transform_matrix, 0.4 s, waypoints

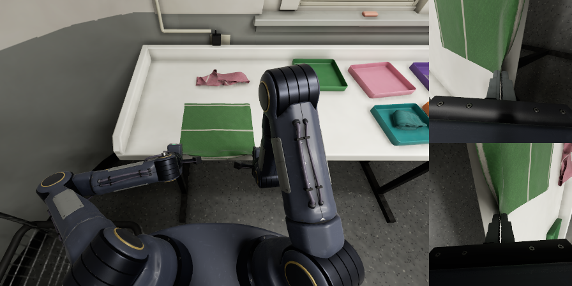R 472 -167 24, 75 0 -67, 67 0 75, 2. L 473 146 23, 66 0 -75, -75 1 -66, 2. Base. Head 0 56. Camera 44 1 749, 56 0 -83, 0 -100 0
right matrix: 0.005 0.667 0.745 0.472 1.000 -0.003 -0.004 -0.167 -0.001 0.745 -0.667 0.024; gripper: 0.002
left matrix: -0.004 -0.750 0.662 0.473 -1.000 0.006 0.001 0.146 -0.005 -0.662 -0.750 0.023; gripper: 0.002
base: 0.000 0.000 0.000
head: 0.001 0.979

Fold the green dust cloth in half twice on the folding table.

right matrix: 0.006 0.834 0.552 0.479 1.000 -0.007 0.000 -0.165 0.003 0.552 -0.834 0.050; gripper: 0.000
left matrix: -0.002 -0.867 0.498 0.482 -1.000 0.003 0.002 0.149 -0.003 -0.498 -0.867 0.049; gripper: 0.000
head: 0.000 0.979
